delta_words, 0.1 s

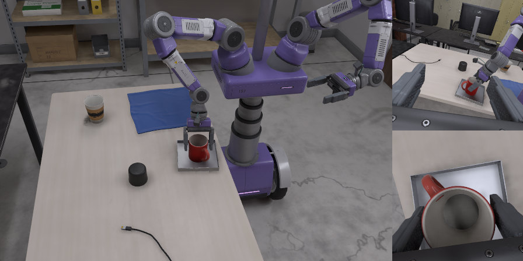R 56 1019 1065, 3 91 -41, -100 0 -8, 94. L 477 715 1060, -94 10 -33, -33 -1 94, 94. Camera 1084, 3 66 75, 100 -5 0

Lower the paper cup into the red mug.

R up 1 L right 0
